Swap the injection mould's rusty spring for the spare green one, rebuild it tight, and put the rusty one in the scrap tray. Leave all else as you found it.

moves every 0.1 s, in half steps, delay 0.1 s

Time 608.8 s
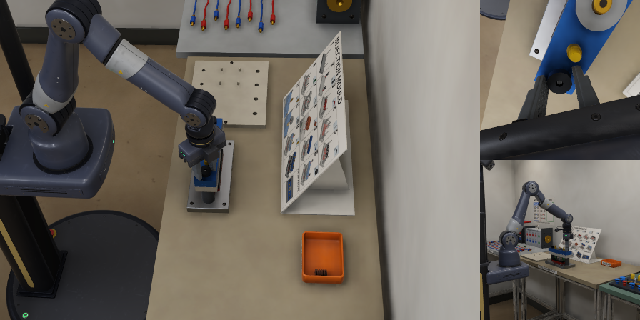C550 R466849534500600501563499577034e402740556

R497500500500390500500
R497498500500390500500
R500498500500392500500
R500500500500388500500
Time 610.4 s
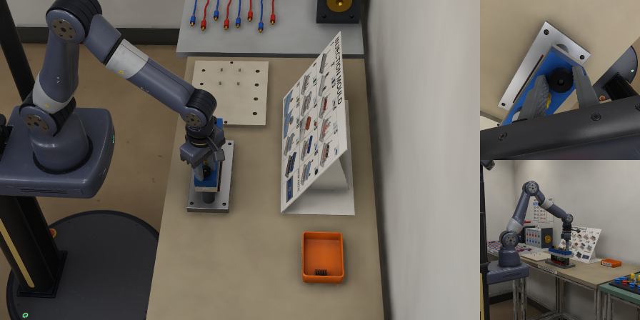C550 R466849535500600500437500422034e402740556

R499498499500500500487
hold
hold
hold
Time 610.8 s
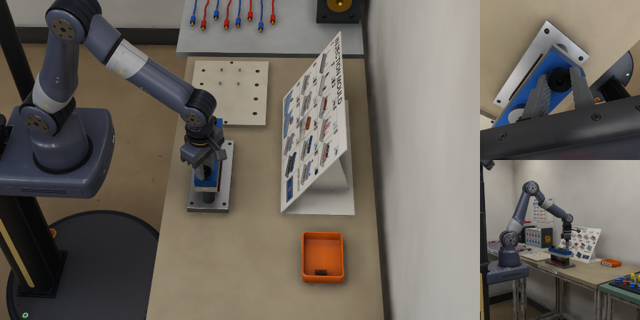C550 R466849534500600500437500422028e402740556

R501500501500504500500
R501500501500538500500
R501500501500582500490
R500500500500604500500
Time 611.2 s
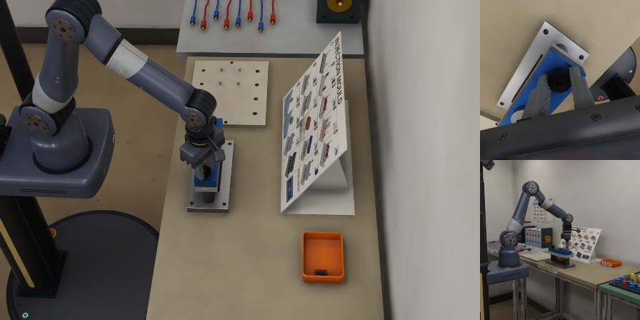C550 R466849534500600500429500430027e402740556

R500500500499612499500
R500500500499612499500
R500500500499612499500
R500500500499610499500
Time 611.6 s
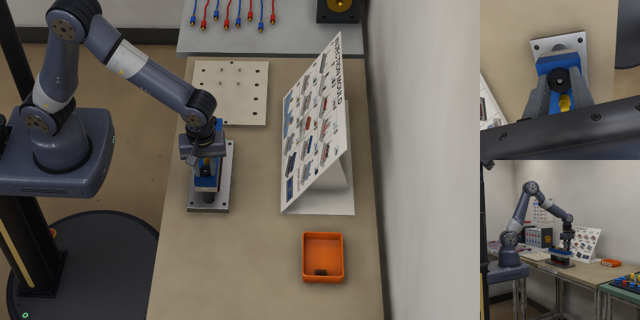C550 R466849534500600500400500504027e402740556

R500500500499610499500
R500500500499612499500
R499500501499612499500
R499500501499610499500
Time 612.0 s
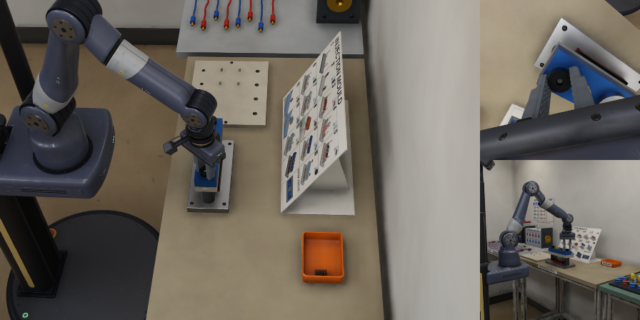C550 R466849534500600501436499577027e402740556

R499500501499610499500
R499500501499612499500
R499500501499610499500
R499500501500610500500
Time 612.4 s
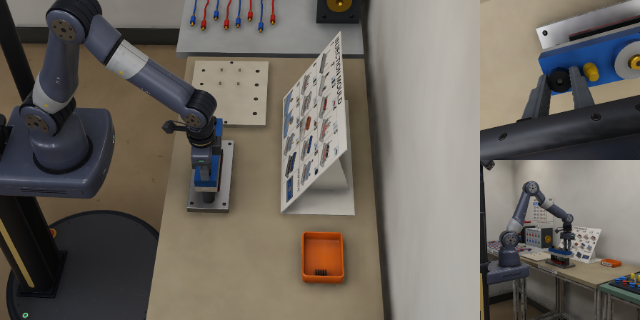C550 R466849534500600501514499599027e402740555

R499500501500610500500
R499500501499610501500
R500500503499608501500
R500500503500612500500
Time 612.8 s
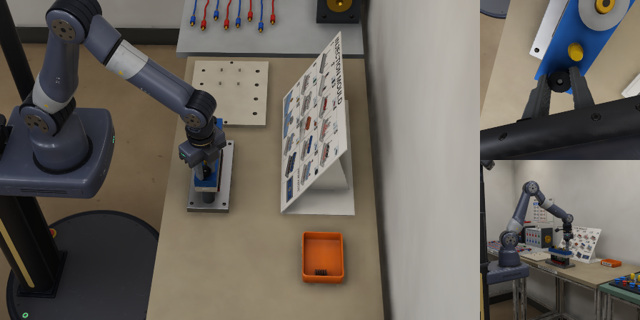C550 R466849534500600501588499547027e402740555

R500500503500610500500
R500500503500612500500
R500500503500610500500
R500500503499612501500
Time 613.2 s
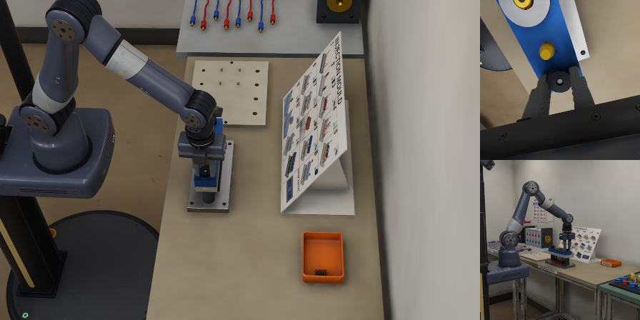C550 R466849534500600501597500476027e402740555

R500500503499610501500
R500500503500610500500
R500500503500608500500
R501500501500572500500
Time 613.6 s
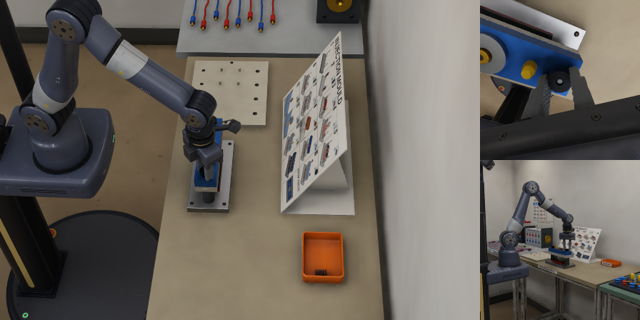C550 R466849534500600501547500412027e402740555

R501500501500528500500
hold
hold
R500500500500500500500
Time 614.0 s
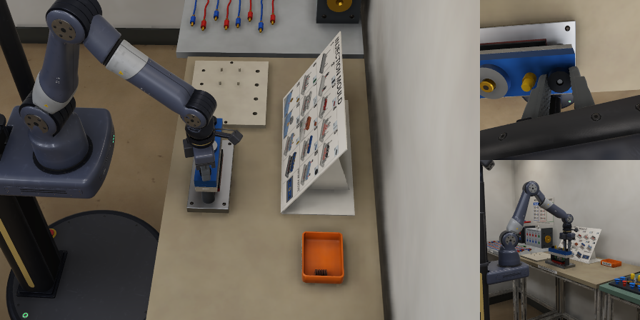C550 R466849534500600501515501401027e402740555

hold
hold
hold
R500500500500500500500
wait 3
R500500500500500500510
R500500500500500500507
R497500500500494500500
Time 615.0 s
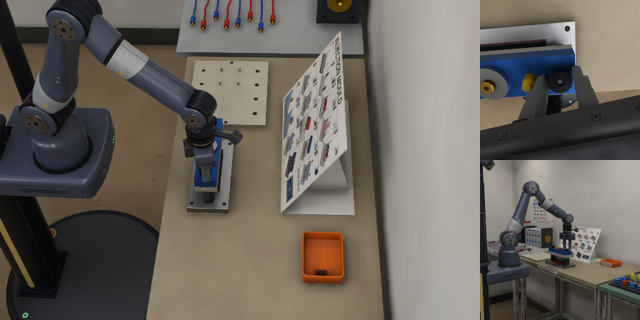C550 R466849534500600501515501401037e402740555

R499498501500458500500
R500498500500418500500
R500500500500400500500
R499500501500398500500
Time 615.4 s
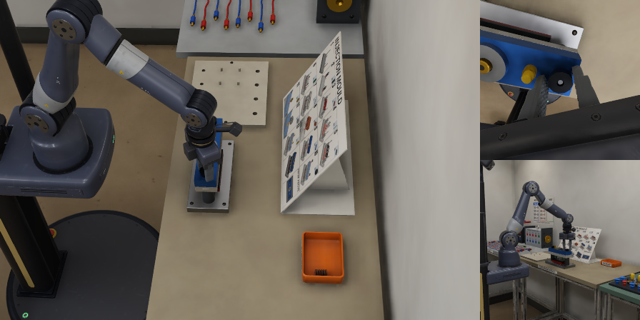C550 R466849534500600500553500416034e402740555

R499500501500396500500
R499500499500396500500
R499500499500398500500
R497498500501396501500
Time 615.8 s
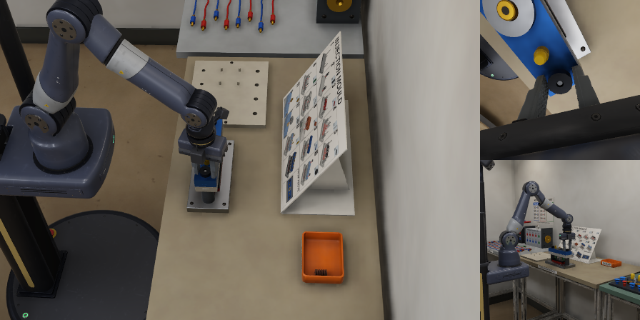C550 R466850534500600500599500488034e402740556

R499498501501396501500
R500500500500396500500
R499500499501396499500
R499498499500398500500
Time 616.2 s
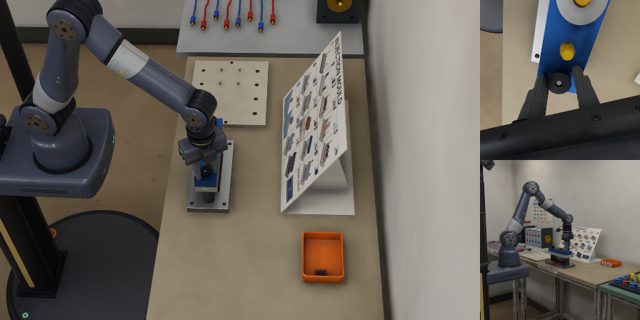C550 R466849534500600500579499562034e402740556

R499498499500398500500
R499500501500396500500
R499500501500398500500
R499498501500396500500
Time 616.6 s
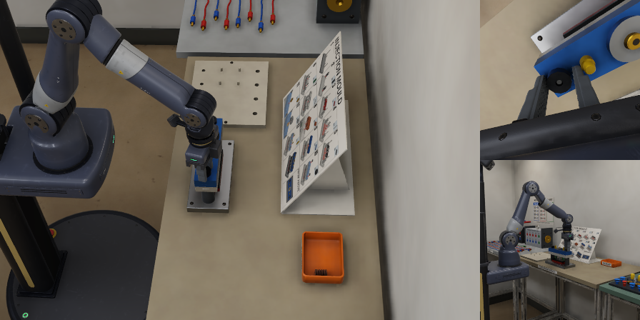C550 R466849534501600500512500599034e402740556

R499498499501396501500
R499500499501398501500
R500500500500398500500
R500498500499402499500
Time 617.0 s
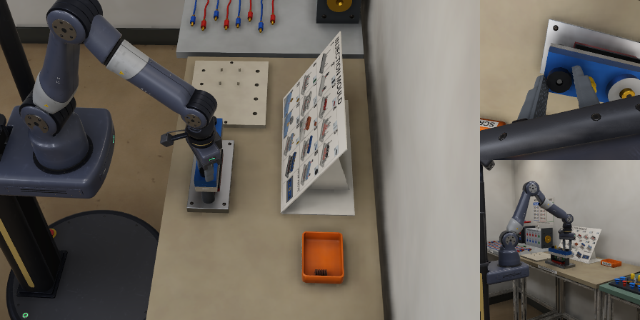C550 R466849534500600501439499579034e402740555

R497498500500436500500
R497500500500476500500
hold
R500500500500500500481
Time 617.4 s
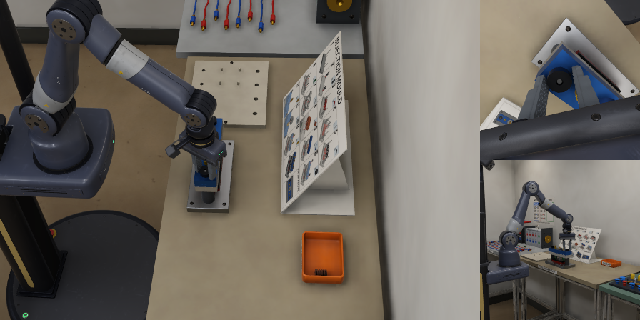C550 R466849534500600500419500558034e402740556

hold
hold
hold
R499498499500506500500
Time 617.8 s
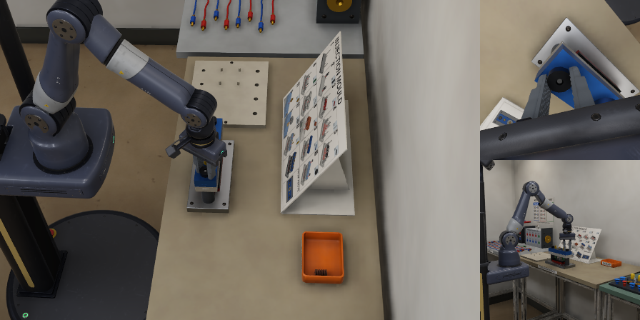C550 R466849534500600500419500558027e402740556

R499498499500542500500
R499498499500586500500
R497498500500606500500
R497498500500608500500
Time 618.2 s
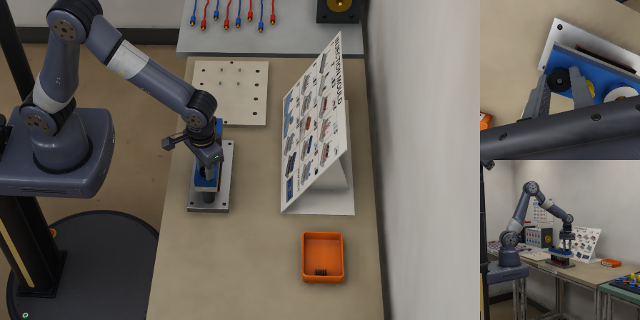C550 R466850534500600501460499592027e402740555

R497498500500610500500
R497498500500612500500
R497498503500610500500
R497498503499610501500
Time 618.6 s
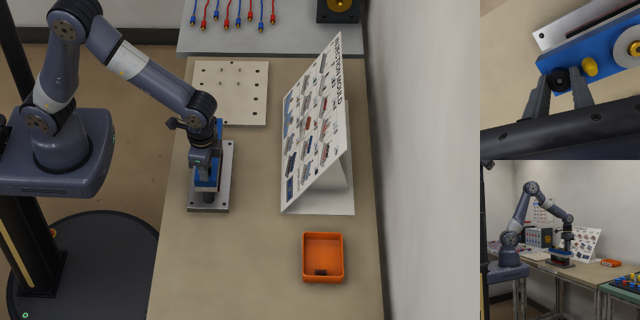C550 R466850534500600501531499595027e402740555

R497498503499612501500
R497498503500612500500
R497498503500610500500
R498498504499610501500
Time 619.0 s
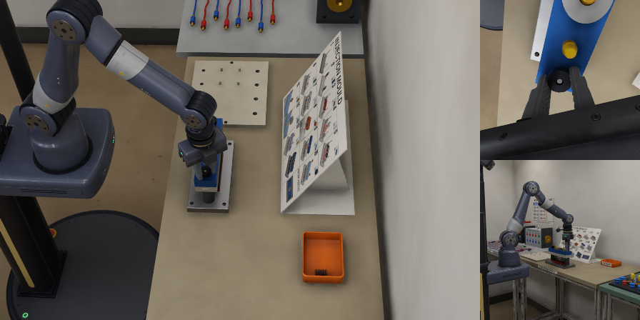C550 R466850534500600501595499531027e402740555

R498498504499610501500
R498498504500610500500
R501498504500612500500
R501498504500610500500
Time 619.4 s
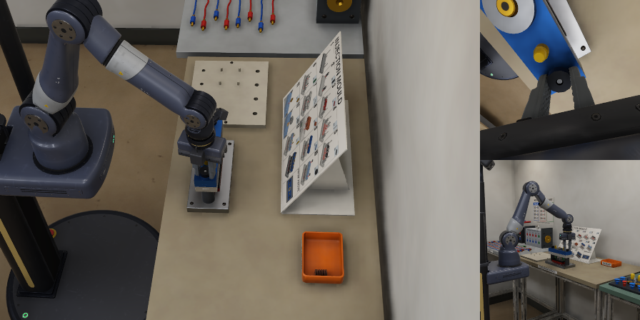C550 R466850534500600501586500450027e402740555

R501498504500598500500
R501498504500584500500
R503498503500568500500
R503498503500554500500
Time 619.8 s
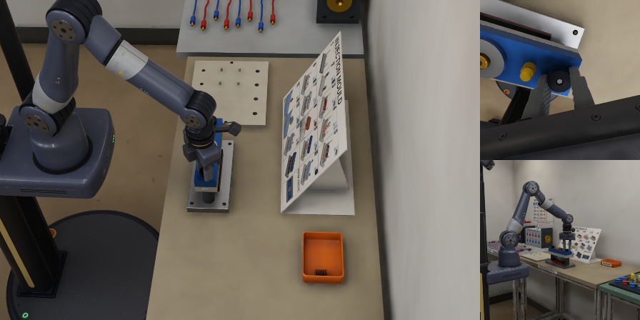C550 R466850534500600501545501410027e402740555

R503498503499542499500
R503498503499532499500
R503498503500520500500
R503498503500510500500
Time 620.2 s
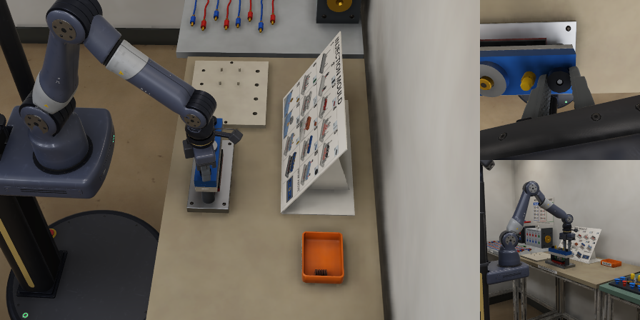C550 R466850534500600500518500402027e402740555

hold
hold
R500500500500500500500
hold
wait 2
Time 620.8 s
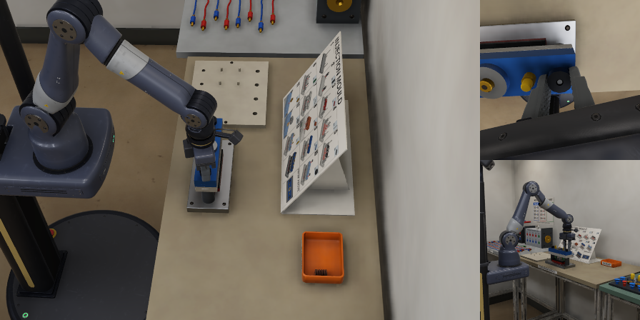C550 R466850534499600500518500402027e403740555

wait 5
R500500500500500500510
R500500500500500500508
hold
R497498500
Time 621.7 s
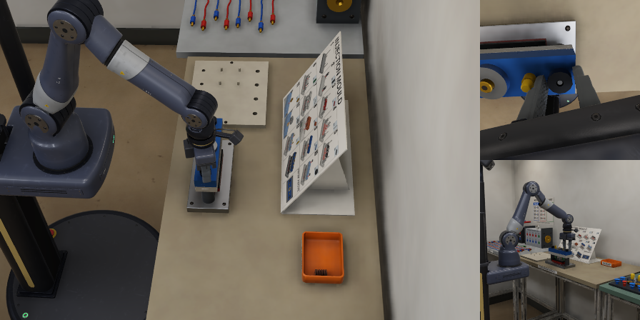C550 R466850534499600500518500402035e403740555

R497486500500502497500
R500466500
R500444503500502500500
R497422503
